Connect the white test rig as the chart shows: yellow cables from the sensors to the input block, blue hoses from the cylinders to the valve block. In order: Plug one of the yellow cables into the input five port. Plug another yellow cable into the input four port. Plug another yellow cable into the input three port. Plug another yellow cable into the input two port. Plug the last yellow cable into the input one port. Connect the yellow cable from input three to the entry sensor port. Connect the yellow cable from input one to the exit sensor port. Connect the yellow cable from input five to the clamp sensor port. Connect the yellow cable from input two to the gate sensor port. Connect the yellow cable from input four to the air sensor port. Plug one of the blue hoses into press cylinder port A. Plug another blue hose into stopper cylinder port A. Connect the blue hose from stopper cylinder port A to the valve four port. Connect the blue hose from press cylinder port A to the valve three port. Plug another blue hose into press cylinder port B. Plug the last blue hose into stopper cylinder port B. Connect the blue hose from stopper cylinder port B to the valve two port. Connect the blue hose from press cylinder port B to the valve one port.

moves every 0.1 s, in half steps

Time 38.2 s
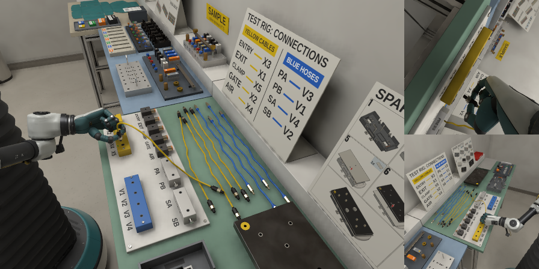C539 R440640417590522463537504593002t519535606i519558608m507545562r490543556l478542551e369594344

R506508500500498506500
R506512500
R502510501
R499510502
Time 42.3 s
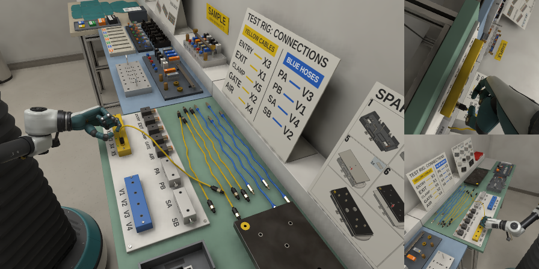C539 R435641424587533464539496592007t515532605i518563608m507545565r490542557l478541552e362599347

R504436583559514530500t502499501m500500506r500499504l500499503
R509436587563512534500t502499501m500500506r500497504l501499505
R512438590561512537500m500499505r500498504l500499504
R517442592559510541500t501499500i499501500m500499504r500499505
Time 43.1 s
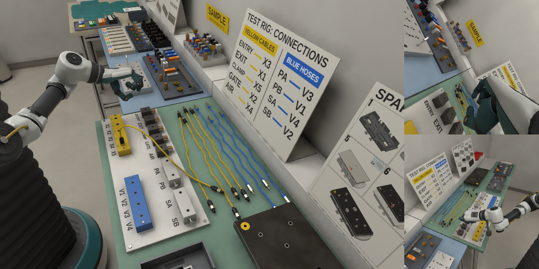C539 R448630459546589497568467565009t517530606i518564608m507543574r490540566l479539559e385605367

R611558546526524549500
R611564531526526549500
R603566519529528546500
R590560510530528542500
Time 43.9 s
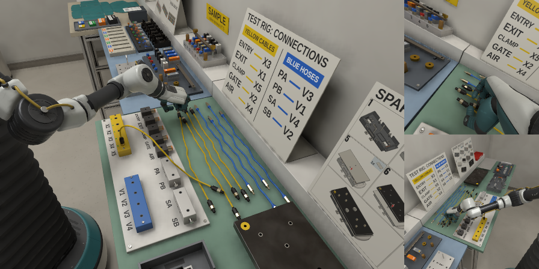C539 R478650466500597523594492532009t517530606i518564608m507543574r490540566l479539559e405598382

R510508498508506507500
hold
hold
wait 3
R497498497
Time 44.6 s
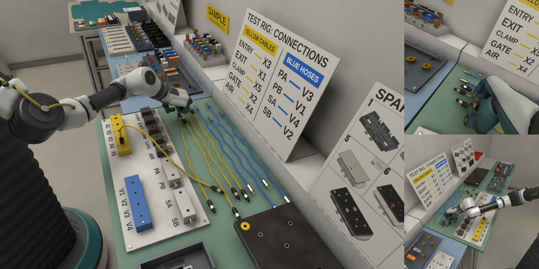C539 R479651466499597525595493531009t517530606i518564608m507543574r490540566l479539559e405597383

hold
hold
hold
R501512511494512498500
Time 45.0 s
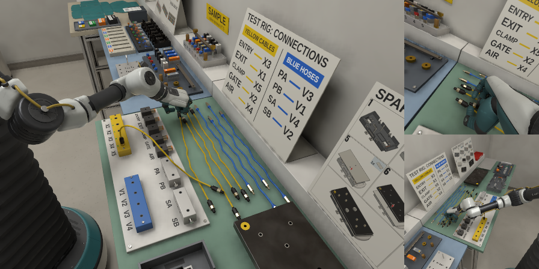C539 R479651466499597525595493531009t517530606i518564608m507543574r490540566l479539559e405597382

R504524520488520495500
R500534521490518496500
R499534510
R497530500
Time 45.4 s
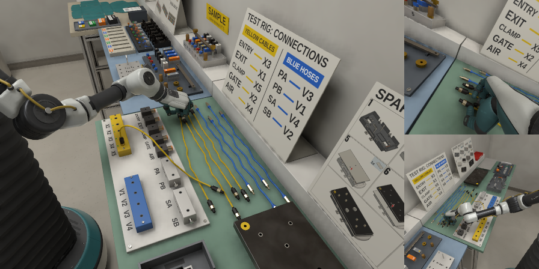C539 R479657469503598520597493522009t517530606i518564608m507543574r490540566l479539559e400603393

R498522499500500500500
R497512500
R497508500
hold
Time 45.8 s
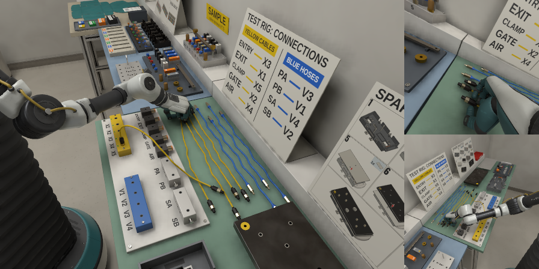C539 R479660468503598520597493522009t517530606i518564608m507543574r490540566l479539559e399604394

hold
Ri500499500
Rt500499501
Rt500499502
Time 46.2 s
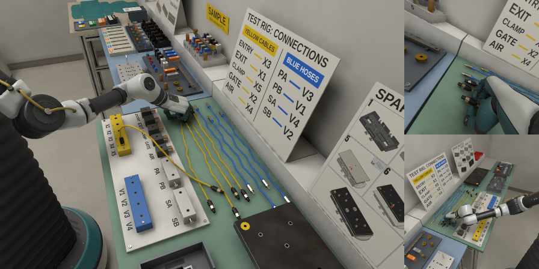C539 R479660468503598520597493522008t517530605i518564608m507543574r490540566l479539559e399604394

Rt500504502i500495500
Rt500504501i501495500
Rt500504500i501495500
Ri501495500
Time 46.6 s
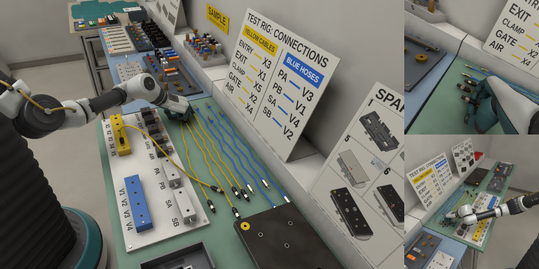C539 R479660468503598520597493522003t518534606i518560608m507543574r490540566l479539559e399604394

Rt500504497i501493496r500500499l500500499
Rt502514493i503485491m500500497r500500497l500500497
Rt503522487i505479485
R497496500t503521488m500500497r500500497l501500497
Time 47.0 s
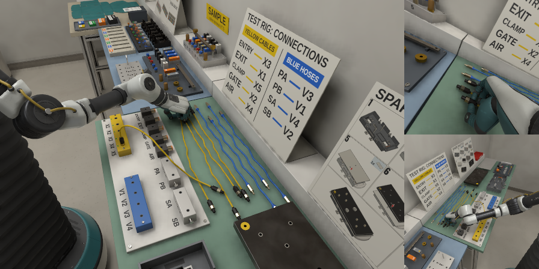C539 R480660468503598520597493522000t518535605i519557607m507544571r490540563l479539557e399605394

R497488500m500500497r500500497
R497478500m500500497l501501498
R497468500t502517490i504482489m500500497r500500497l500500498
R497464500t502513493i503486492m500500497l500500498
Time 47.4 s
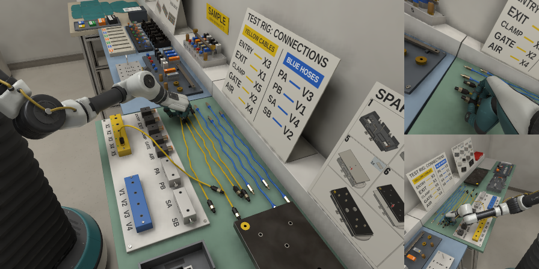C539 R479657468503598520597493522000t518536605i518558607m507544568r491540560l479540554e400604393

R497464500t501509496i502489495m500500497r500501497l500500498
R498470499m500500497l500501498
R500478500m500500497r499501498
hold
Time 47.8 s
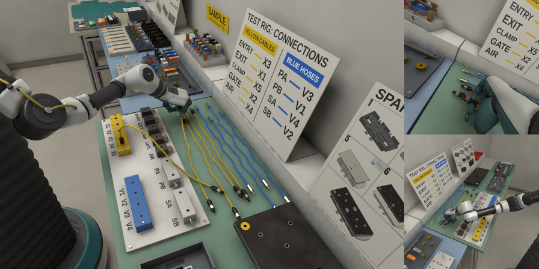C539 R479652468503598520597493522001t518535606i518558608m507544564r490541557l479541552e402602391

Rm500501499r499501499l500501499
hold
R497496500
Rr500502499
R495492512500498497500
R487482536499494492500
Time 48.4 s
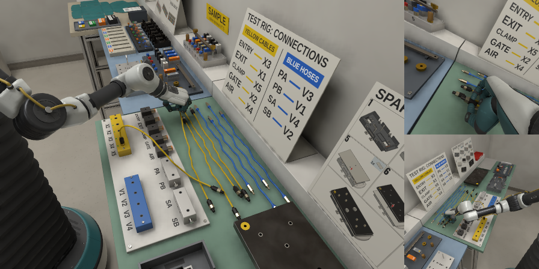C539 R479652469503598520597492522001t517535606i518558608m507545563r490543556l478542551e402602391

R474470563499488486500
R464458583496484480500
R455446588491480474500
R443436580482478463500
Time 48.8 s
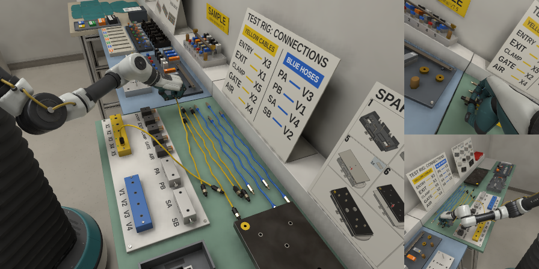C539 R474645483513598518593482532001t517535606i518558608m507545563r490543556l478542551e396607401

R433430553473480455500
R429430512464484450500t501511495i502488493
R430436468458488450500t502513493i503486491
R430446434457494452500t502515491i504484489
